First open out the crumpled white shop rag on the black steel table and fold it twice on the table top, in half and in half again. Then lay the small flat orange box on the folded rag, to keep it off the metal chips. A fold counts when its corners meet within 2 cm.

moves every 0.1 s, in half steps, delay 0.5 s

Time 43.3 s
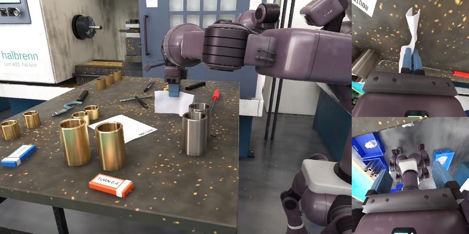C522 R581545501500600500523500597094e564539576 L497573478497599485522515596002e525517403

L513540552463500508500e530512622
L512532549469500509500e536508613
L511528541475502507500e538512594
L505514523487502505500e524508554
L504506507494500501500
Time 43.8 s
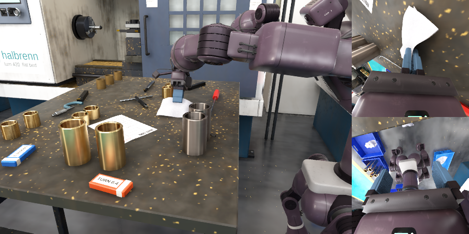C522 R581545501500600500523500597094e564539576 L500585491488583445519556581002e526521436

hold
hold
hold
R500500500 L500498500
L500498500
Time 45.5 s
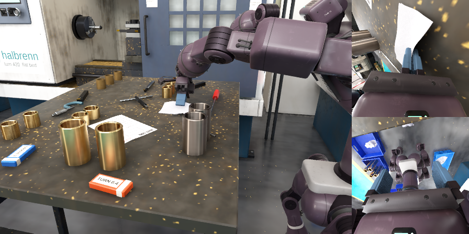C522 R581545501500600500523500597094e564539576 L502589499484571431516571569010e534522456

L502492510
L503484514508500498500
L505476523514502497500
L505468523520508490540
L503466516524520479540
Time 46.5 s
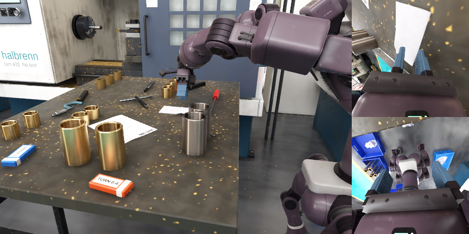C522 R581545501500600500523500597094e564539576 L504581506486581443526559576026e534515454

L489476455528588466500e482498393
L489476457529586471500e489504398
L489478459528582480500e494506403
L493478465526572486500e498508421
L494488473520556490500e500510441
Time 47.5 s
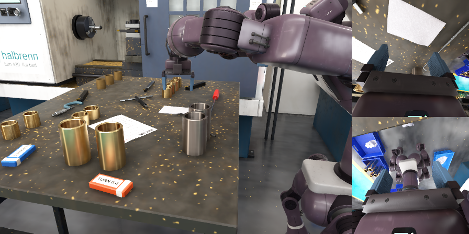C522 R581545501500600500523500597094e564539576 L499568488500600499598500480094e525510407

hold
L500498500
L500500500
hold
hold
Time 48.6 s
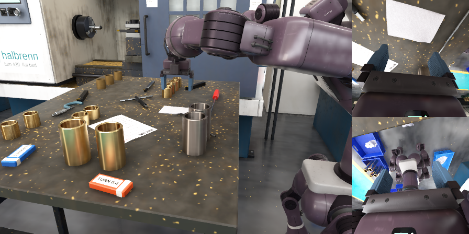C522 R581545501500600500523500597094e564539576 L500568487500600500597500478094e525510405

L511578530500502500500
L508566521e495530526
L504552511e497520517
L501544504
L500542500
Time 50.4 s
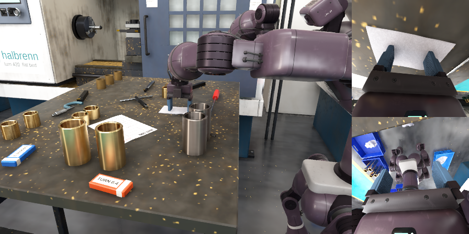C522 R581545501500600500523500597094e564539576 L502592494500600500597500477070e523523413

L500504500500500500490
L500504500500500500490
L500504500500500500490
L500504500500500500490
L500504500500500500490
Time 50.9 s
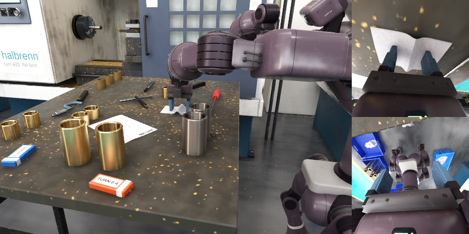C522 R581545501500600500523500597094e564539576 L502592494500600500597500477050e523523414

L500504500500500500490
hold
L500504498500500500490
L500506498500500500490
L500506500500500500490
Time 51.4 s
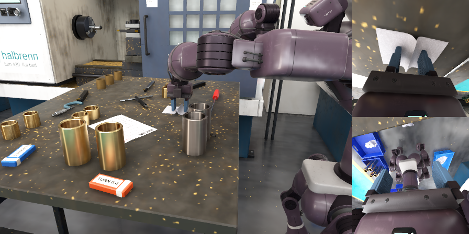C522 R581545501500600500523500597094e564539576 L502592494500600500597500477040e523523414

L500504500502500500490
L500504500502500500490
L500506500500500500490
L500506500500500500491
L500506500500500500494
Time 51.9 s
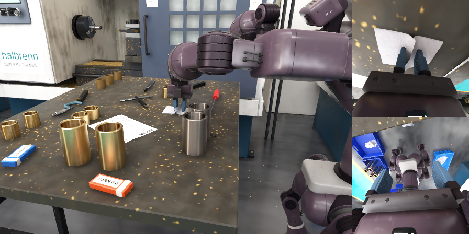C522 R581545501500600500523500597094e564539576 L502592494500600500597500477021e523523414

hold
hold
hold
hold
hold
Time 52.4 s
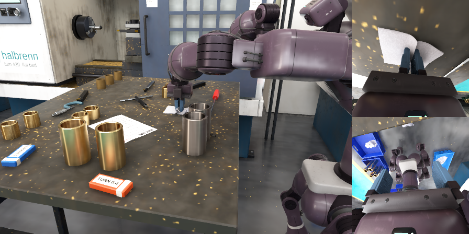C522 R581545501500600500523500597094e564539576 L502592494500600500597500477007e523523413

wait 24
L500480500
L500456500
L500436500e505462493
L506434499e505460493
L522444495e505466487
L537460492e504474481
L552472487e505478476
L562484485e505482474
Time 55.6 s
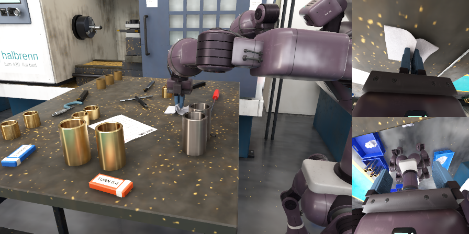C522 R581545501500600500523500597094e564539576 L502585494500600500597500477007e524519413

L563494487e504486479
L553498489
L531498493
hold
hold
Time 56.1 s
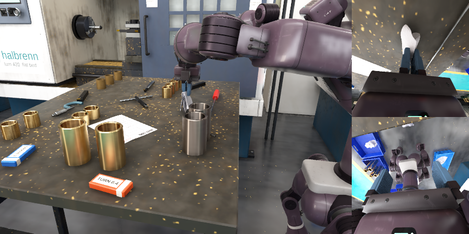C522 R581545501500600500523500597094e564539576 L514574491499600500597501477007e525512407

hold
hold
hold
hold
hold
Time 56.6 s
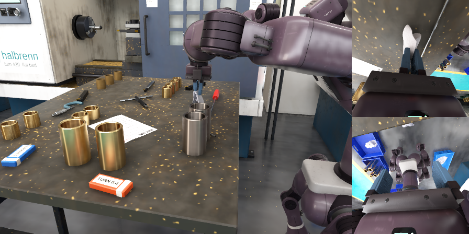C522 R581545501500600500523500597094e564539576 L520574490500600500597500477007e525511405

hold
hold
hold
L490510502496500482500
L478522505492500463500
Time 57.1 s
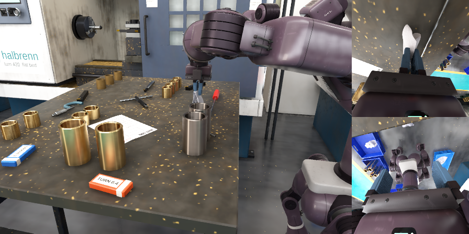C522 R581545501500600500523500597094e564539576 L520574490500600500597500477007e525511405

L469534507490500451500
L463538508489500447500
L459538509489500449500
L457538511490500453500e501556573
L457536509489500459500
L459532509491500465500
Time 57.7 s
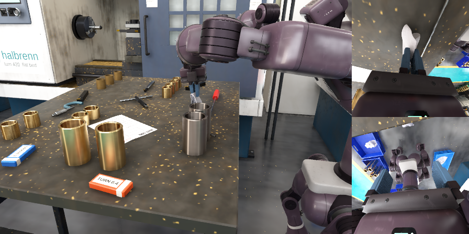C522 R581546501500600500523500597094e564539576 L515579491526596494594473478006e524517410

L463526508493500469500
L467522507495500475500
L477514505494500483500
hold
hold
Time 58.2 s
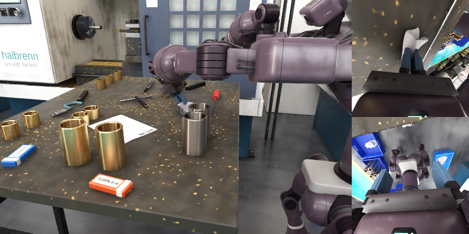C522 R581545501500600500523500597094e564539576 L504587494561578486576437483006e525533429

L500500500500502502500
hold
L500502500500500500500
L500500498500500500520
L498498500
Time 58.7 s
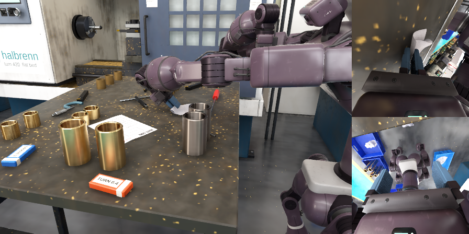C522 R581545501500600500523500597094e564539576 L500589495569570484569429484006e529540443

L495496503
L492494502
L490496502
L490496502e503492516
L493492504e503486516
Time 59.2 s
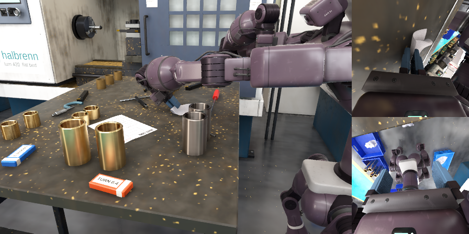C522 R581545501500600500523500597094e564539576 L499589495569571484569429484019e529540443

L490490502500500502500e505486515
L488490502501500504500e507490515
L482482504502500512500e503482504
L475470505504500520540e497470495
L478466503505500525540
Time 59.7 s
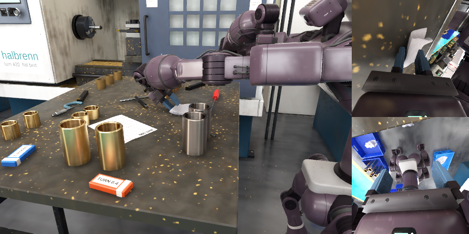C522 R581545501500600500523500597094e564539576 L497588495569571484569429484026e530538447

L493476497505500525540
L503478493506500527540
L507478494508498527540
L511474494508498529540
L522478487507500533536e492438424
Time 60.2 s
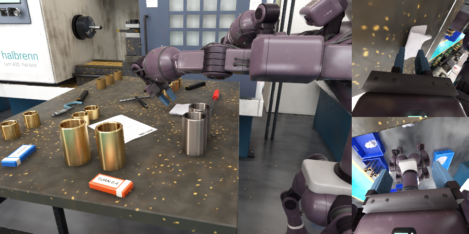C522 R581545501500600500523500597094e564539576 L492581496557581486579441482026e529532446

L529476484508500539500e497430419
L533474483511500541500e504436422
L535474482511500541500e510442430
L535476482509500541500e514444438
L526482488506500529500
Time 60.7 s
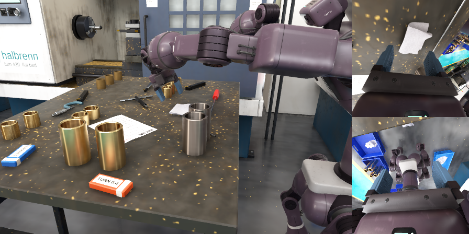C522 R581546501500600500523500597094e564539576 L495577494536593491591463479086e525517426

L513492493505500513500
hold
L500498500
hold
hold
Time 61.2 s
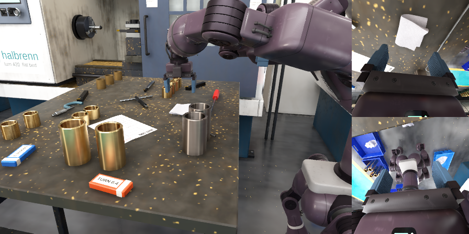C522 R581545501500600500523500597094e564539576 L504570490501600500597499478094e527503409

hold
L498504498
L498502500498500500500
L498502500
hold
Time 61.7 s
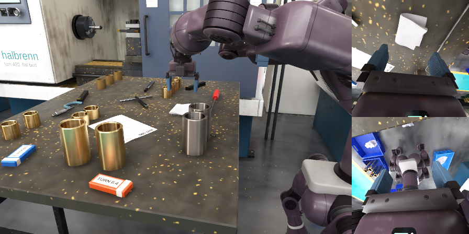C522 R581545501500600500523500597094e564539576 L504570489500600501597500478094e527502408

hold
L504520489500500502460
L507542476500500502460
L508556468500500502460
L506556468501500504500e499516474
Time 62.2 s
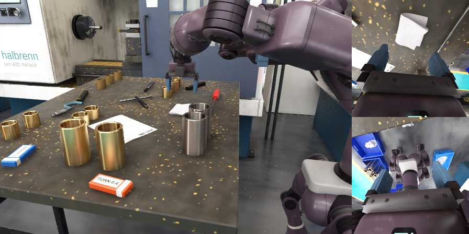C522 R581545501500600500523500597094e564539576 L504571489500600500597500478094e527502409

L507550476501500504460e499512484
L506542482500500502465
L502536491
L501532496
L500530500
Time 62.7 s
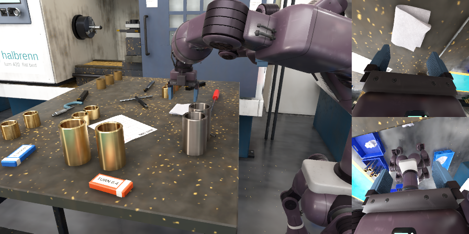C522 R581545501500600500523500597094e564539576 L506582483497600500597503478065e526506404

L500528500
L500518500
hold
hold
hold
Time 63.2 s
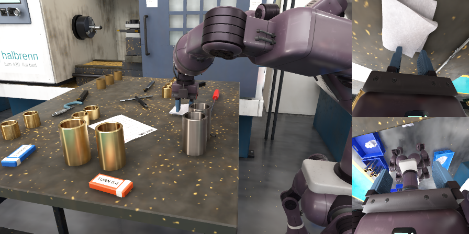C522 R581545501500600500523500597094e564539576 L506590481497600501597503478037e525510403

L500502500500500500494
L500504500
hold
hold
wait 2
L502504498500502500494
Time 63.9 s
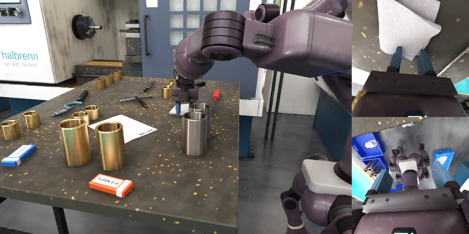C522 R581545501500600500523500597094e564539576 L506592481496600501597504478037e525512403

L504504497
L506504499498500498494
L506504499
L506504499
L507504496500500500500
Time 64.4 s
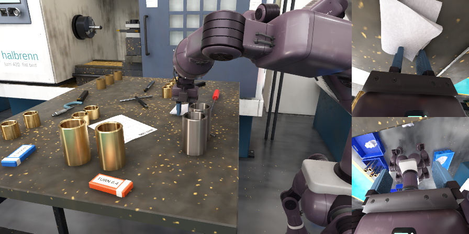C522 R581545501500600500523500597094e564539576 L506592481496600501597504477026e525512403

hold
L504504499
hold
hold
hold
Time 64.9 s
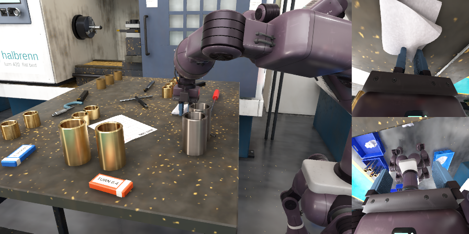C522 R581545501500600500523500597094e564539576 L508592481496600501597504477021e525511403

L502504498501500504500
L502504500502500508496e502490500
hold
L500504500499500504490
L502504498498500502490
L504504497501500504500
L504506499501500504500
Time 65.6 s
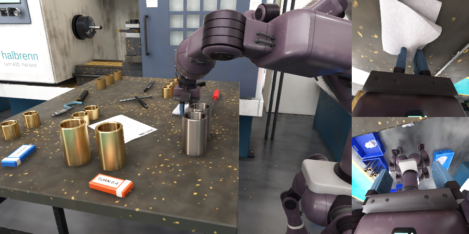C522 R581545501500600500523500597094e564539576 L508592481494600502597506478021e526510402

L506506499501500504500
hold
hold
hold
hold
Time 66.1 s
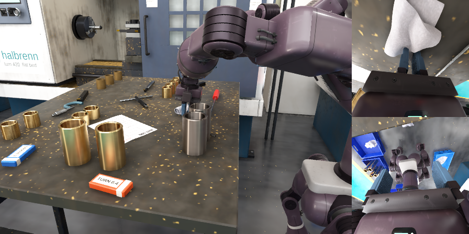C522 R581545501500600500523500597094e564539576 L509592481490599503597510478011e526509402

L502498498496500493500
L504492497495500485511
L504486499496502482500
L504480501497502486500
L506470501
L506464501500500498540
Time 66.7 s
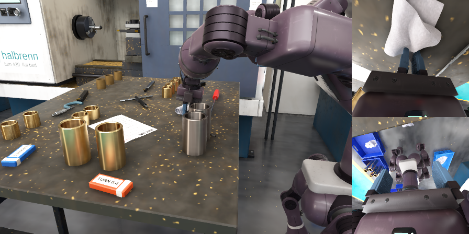C522 R581545501500600500523500597094e564539576 L509592481489599503597511478011e526509402

L501460506500498498540e506476501
L495458513500500498540e504476511
L487456525500500500540
L484458530500500500532
L484460530
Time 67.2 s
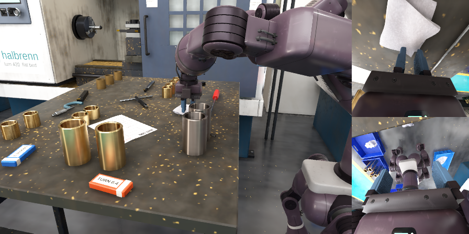C522 R581545501500600500523500597094e564539576 L510587481500600500597501477029e526508401

L487466523
L493480514
hold
hold
hold
